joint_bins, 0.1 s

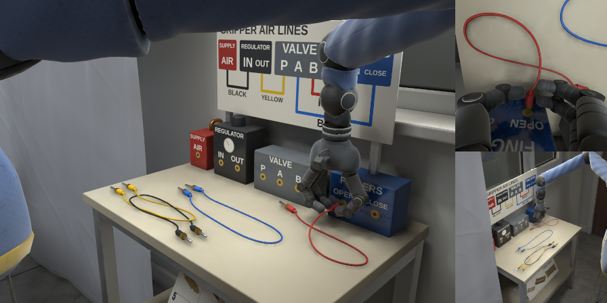R joints 106 63 -121 108 -71 0 61, 689 -481 37, 3 0 -100, 31 95 1, 18, tips 0 -21 159, 15 20 160, -15 20 160. Torso joints 605. Camera -191 -627 447, 87 40 -29, 42 -91 -1

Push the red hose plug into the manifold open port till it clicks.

128 128 128 128 128 128 128 22 128 131 128 128 125 128 128 125 128 128
